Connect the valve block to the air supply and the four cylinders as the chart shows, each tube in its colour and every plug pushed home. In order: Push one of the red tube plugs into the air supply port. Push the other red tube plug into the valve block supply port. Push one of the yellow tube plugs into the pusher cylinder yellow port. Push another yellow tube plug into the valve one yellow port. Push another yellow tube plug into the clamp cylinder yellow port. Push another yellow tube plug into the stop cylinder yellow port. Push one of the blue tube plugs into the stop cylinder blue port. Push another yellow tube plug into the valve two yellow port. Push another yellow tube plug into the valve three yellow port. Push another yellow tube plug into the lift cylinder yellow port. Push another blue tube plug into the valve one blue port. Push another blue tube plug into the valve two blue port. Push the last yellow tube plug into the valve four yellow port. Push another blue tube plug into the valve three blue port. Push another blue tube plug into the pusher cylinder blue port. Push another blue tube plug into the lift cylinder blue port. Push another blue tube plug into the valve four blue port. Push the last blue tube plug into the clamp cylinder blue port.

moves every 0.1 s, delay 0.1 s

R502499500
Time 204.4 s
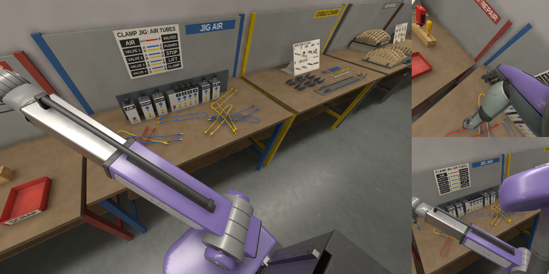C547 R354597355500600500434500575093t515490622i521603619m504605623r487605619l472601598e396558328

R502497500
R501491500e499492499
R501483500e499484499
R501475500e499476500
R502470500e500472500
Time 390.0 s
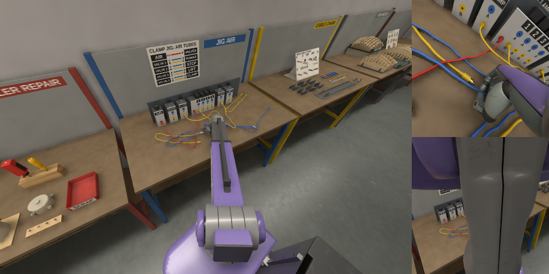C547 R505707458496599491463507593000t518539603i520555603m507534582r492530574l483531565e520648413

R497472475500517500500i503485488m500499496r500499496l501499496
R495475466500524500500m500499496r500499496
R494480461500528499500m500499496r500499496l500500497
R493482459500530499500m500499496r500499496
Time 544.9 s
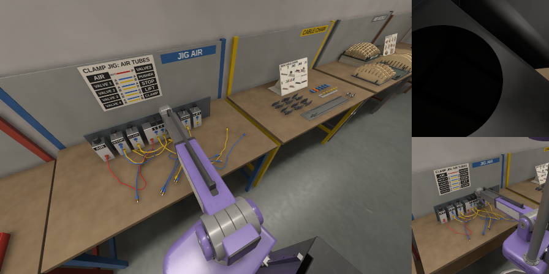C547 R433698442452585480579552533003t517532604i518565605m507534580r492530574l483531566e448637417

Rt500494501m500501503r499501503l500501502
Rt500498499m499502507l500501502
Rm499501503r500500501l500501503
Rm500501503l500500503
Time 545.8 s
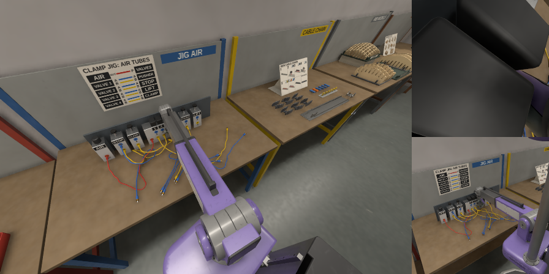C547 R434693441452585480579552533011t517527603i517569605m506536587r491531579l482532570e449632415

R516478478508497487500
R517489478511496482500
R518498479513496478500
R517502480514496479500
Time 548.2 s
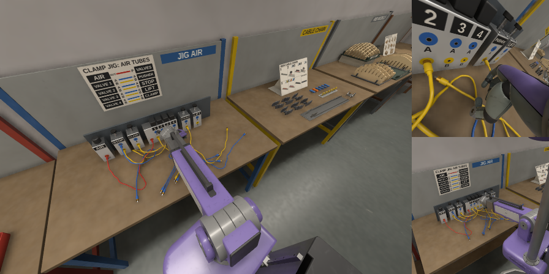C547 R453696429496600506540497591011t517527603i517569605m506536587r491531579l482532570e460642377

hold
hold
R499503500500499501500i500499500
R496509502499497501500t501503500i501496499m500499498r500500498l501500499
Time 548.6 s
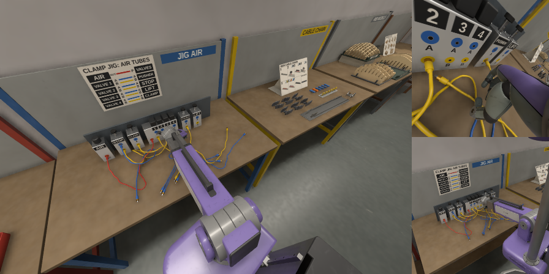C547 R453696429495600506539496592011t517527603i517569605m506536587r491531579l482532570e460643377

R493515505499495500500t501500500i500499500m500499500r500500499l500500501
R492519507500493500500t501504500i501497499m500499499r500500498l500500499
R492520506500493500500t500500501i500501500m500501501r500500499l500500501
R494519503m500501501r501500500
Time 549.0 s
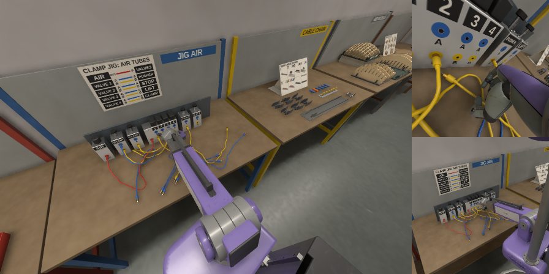C547 R450703431495600505531497595007t518529604i518567605m506536586r491531578l482532569e459648380

R496516501r500500501
R498512500t500499500
R500507500
R500504500r500500499
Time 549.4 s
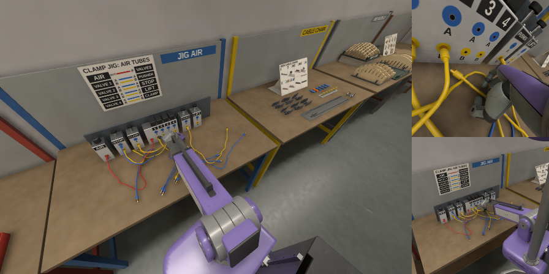C547 R449708431495600505530497595009t517528604i518568605m506536587r491531579l482532570e458652380

R501502500
R501502500
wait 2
R501503500t500503500i500497500
R501504500t500505501i500496500
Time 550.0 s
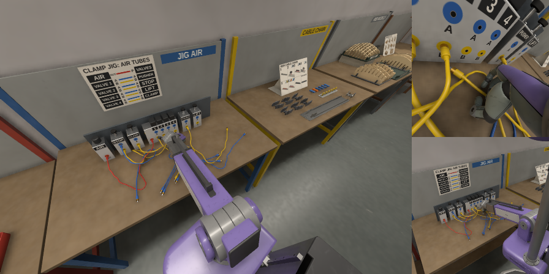C547 R449709431495600505530497595009t517528603i518568605m506536587r491531578l482532570e458653381

Ri500496500
Rt500503501i500496500
Ri500496500
R501504501t500501501i500496500
Rt500502501i500496500
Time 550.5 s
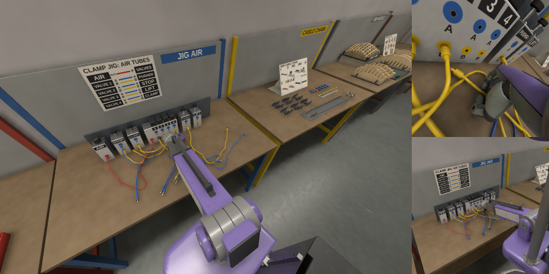C546 R449709432495600505530497595001t517533603i518561604m506536587r491531578l482532570e458653381

Rt500503501i500496500
Rt500503501i500496499
Rt500503501i500496499
Rt500503501i500496499
Rt500503501i500496499
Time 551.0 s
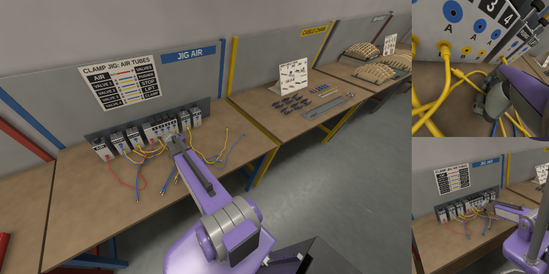C546 R449709432495600505530497595000t517536602i519556603m506536587r491531578l482532570e458653381

Rt501503502i501496499
Rt501503502i501496499
Rt501503502
R503500500t500501500i500497498
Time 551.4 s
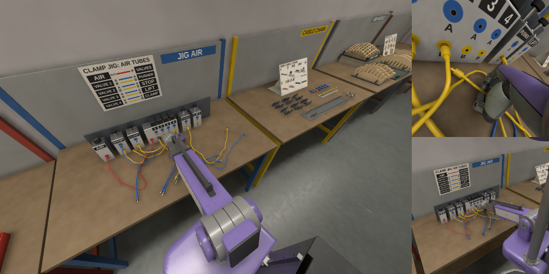C546 R449709432495600505530497595000t517538603i520554603m506536587r491531578l482532570e458653381

R506495498t501508496i501491494m500499497r500499496l501500498
R514487496500501500500t502514492i503486489m500498496l502499496
R522478492499503501500t502516490i503485487m500498496r500499496
R532473488498508501500t502516491i502485488m500498496r500499496l502499496
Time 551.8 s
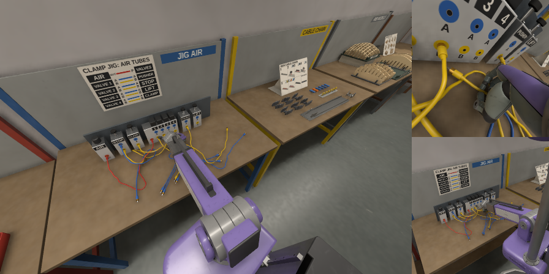C547 R452706430495600505531497595000t517539602i520554603m506535584r492531575l483531567e462650379

R540470484496515502500m500498496r500499496l502499496
R549472484494521503500m500499496r500499496
R555476488494525504500m500499496r500499496l501499496
R559484497495526503500m500499496r500499496
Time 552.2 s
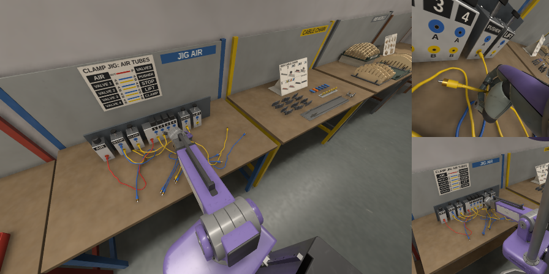C547 R467696425492600501549503587000t517540602i520553603m506533579r492530572l484530563e473639376

R558492508497525501500m500499496r500499496
R557499516499524500500m500499496r500499496l500501498
R557503520500523499500m501499496r500499496
R556509522500523499500m501500496r500500496
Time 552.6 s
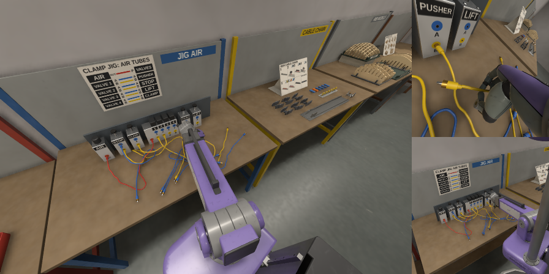C547 R488693428489599501574508567000t517540602i520553603m507532575r492528568l484530559e484638384

R552518525500524499500l500501499
R542526524500522499500m500500497r500500497l500501499
R531531521500519499500m500500498r500500497
R520529514500513499500
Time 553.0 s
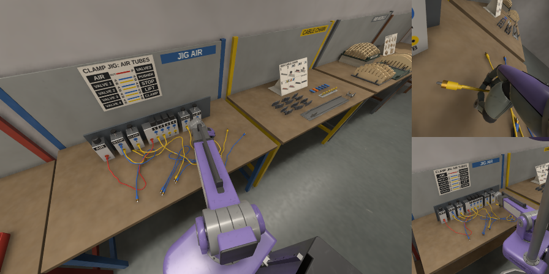C547 R506701437490599503590508544000t517540602i520553603m507532571r492528565l483531557e493645397

R512523508500508499500r500501498
R506515503500504500500
hold
R500502499
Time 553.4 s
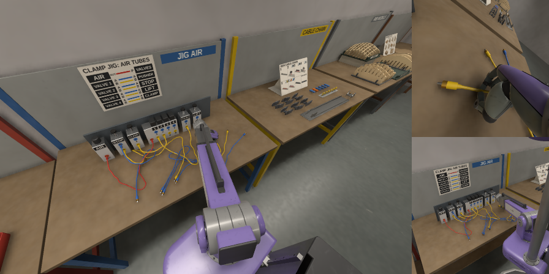C547 R510709440491599504594508534000t517540602i520553603m507532570r492529564l483531557e494651401

hold
hold
hold
hold
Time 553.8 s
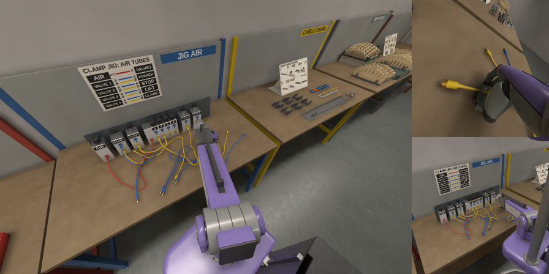C547 R510709440491599504594508534000t517540602i520553603m507532570r492529564l483531557e494651401

R500500500
hold
hold
hold
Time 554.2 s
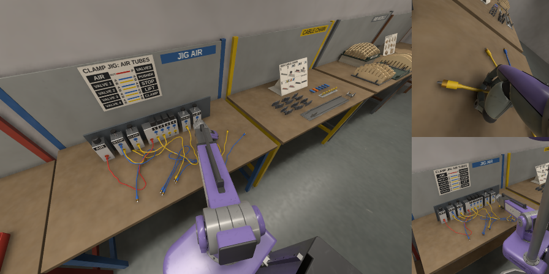C547 R510709440491599504594507534000t517540602i520553603m507532570r492529564l483531557e494651401

hold
hold
hold
R499499500t502513493i503488490m500500501r499500500l500500502
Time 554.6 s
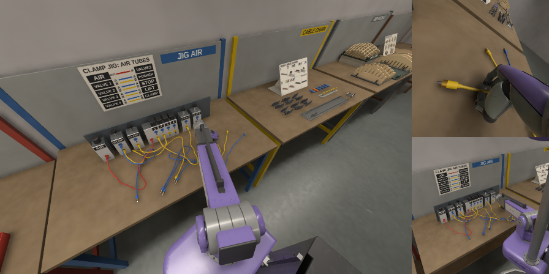C547 R510709440491599504594508534000t517540602i520553603m507532570r492529564l483531557e494651401

R499498500t501504499i500498497m499501508r499500504
Rt499492502i498511502m499501509r499501509l500499509
Rt500487502i498515502m499502511r500501507l500501512
R500499499t500485503i497516503m500502507
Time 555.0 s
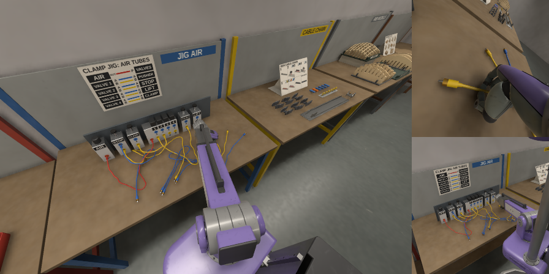C547 R510709440491599504594508534000t517537603i519558603m507533577r492529570l482530562e494651401

Rt501491501i498513502r500501503
Rt500497500i498510502m500501503r499501503
Ri499508502m500501503r499501503l500501502
Rm500501503r500501503l500501502
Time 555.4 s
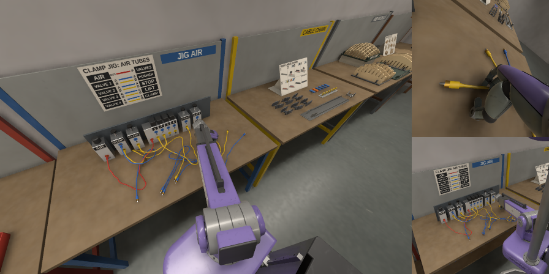C547 R509708440491599504594507534012t517526604i517570604m507535584r492531576l482532569e494650401

Rm500501503
R501497500500500500500i499504502r500500501l501500501
R501491499i499503503
R501481497
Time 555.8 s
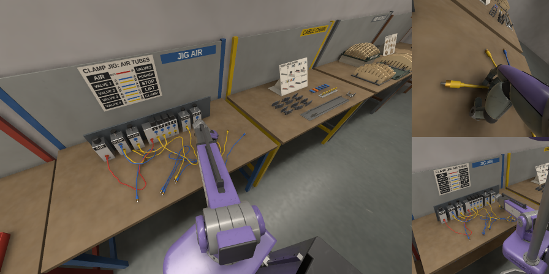C547 R509708440491599504594507534014t517526604i517574606m507536587r492531578l481532571e494650401

R502471493i500498501
R504466489i500497500
R506468485i500496499
R507476483i500496499
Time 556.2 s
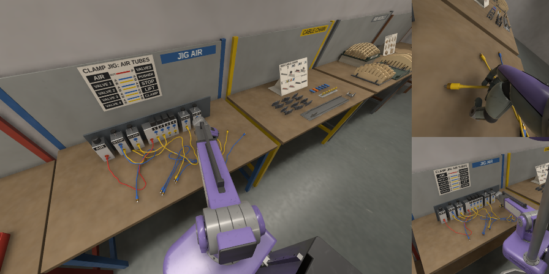C547 R510698437491599504594507534014t517526604i517573607m507536587r491531578l482532571e495640397

R506488483
R504497487i500497499
R502501493i500498499
hold
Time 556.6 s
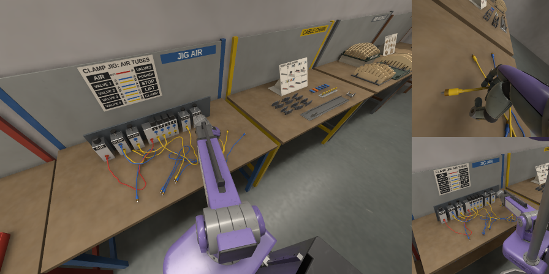C547 R512693432491599504594507534012t517526604i517570606m507536587r491531578l482532571e496638392

Ri500499499
hold
R500499499
hold
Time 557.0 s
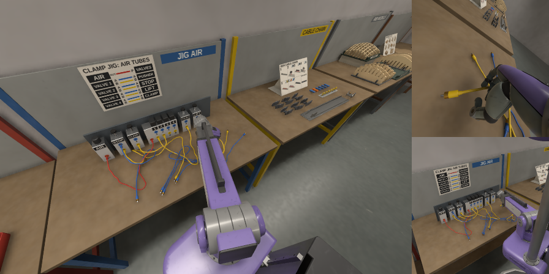C547 R512694431491599504594507534011t517526604i517569605m507536587r491531578l482532571e496638392

Ri500500499
Rm499501500
hold
R501500501500496500500
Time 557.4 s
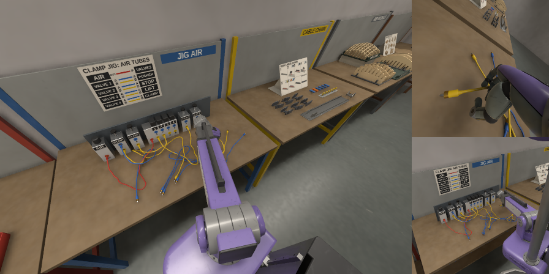C547 R512694431491599504594507534012t517526604i517569605m506536587r491531578l482532571e496638392

R501501503501491499500
R500502504501485498500
R500503505501481498500
R500503505501478498500i500499500
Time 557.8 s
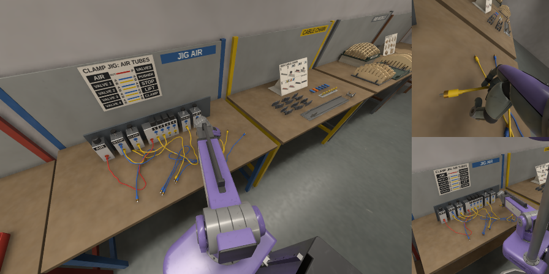C547 R512694433492600504589506546012t517526604i517569605m506537587r491531578l482532571e498639390

R501503506502476498500
R501503506502476498500i500499501m501500500
R500504505502476499500
R500504505502479499500
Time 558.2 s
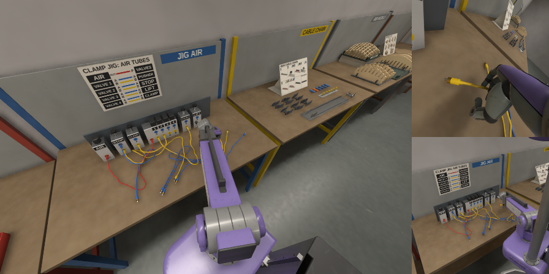C547 R512696435494600503571503571012t517526604i517569605m506536587r491531578l482532571e503641387

R500503504502482499500
R500502503502486500500
R501501502502490500500i500500499
R501500501501494500500
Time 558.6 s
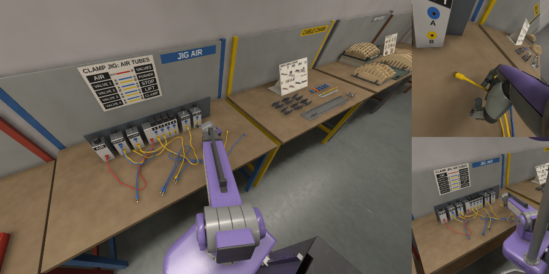C547 R512697437494600503553500585012t517526604i517569606m507536587r491531578l482532571e506642385

hold
hold
hold
hold
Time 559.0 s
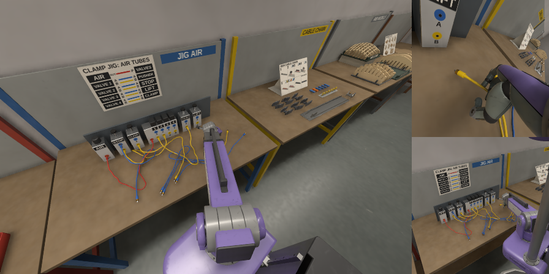C547 R512697437494600504550500587012t517526604i517569605m507536587r491531578l482532571e507642385

hold
hold
hold
hold
